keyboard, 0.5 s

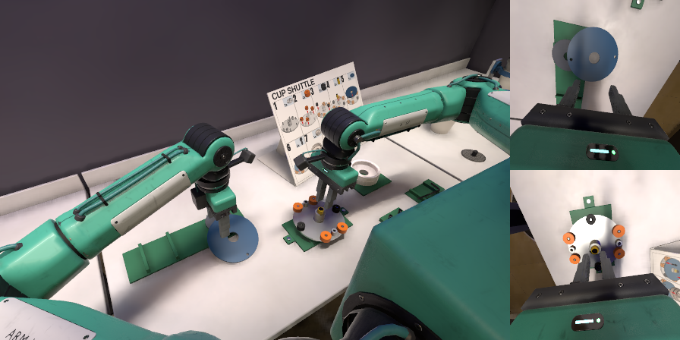R 177 513 499, -3 100 -2, -54 0 84, 21. L -83 499 416, 0 100 0, 51 0 -86, 56. Base. Camera 1471, 0 64 77, 100 0 0

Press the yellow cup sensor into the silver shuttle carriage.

R> a3 f9 s2 i1 l2 x11
